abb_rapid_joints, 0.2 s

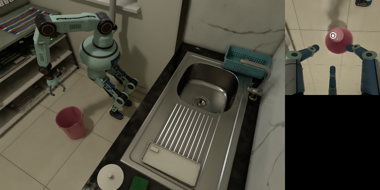R joints 122 74 99 34 16 -124, -323 -386 553, 0 0 -100, 86 -51 -1, 80, tips 0 -48 146, 42 24 146, -41 24 146. Torso joints 178. Base. Camera 768 -987 1714, -29 57 -77, 90 44 -1
MoveAbsJ [121.6,73.7,98.6,33.7,16.2,-124.0], vmax, fine, tool0;
g_MoveTo 79.6;
Set_thumb [0.0,-47.7,146.5];
Set_index [41.7,24.1,146.4];
Set_middle [-40.9,24.2,146.2];
Set_torso [178.2];
Set_base [0.0,0.0,0.0];

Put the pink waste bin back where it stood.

MoveAbsJ [121.5,73.5,98.8,34.7,16.6,-124.8], vmax, fine, tool0;
g_MoveTo 80.1;
Set_thumb [0.0,-48.0,146.5];
Set_index [42.0,24.3,146.4];
Set_middle [-41.1,24.5,146.3];
Set_torso [154.7];
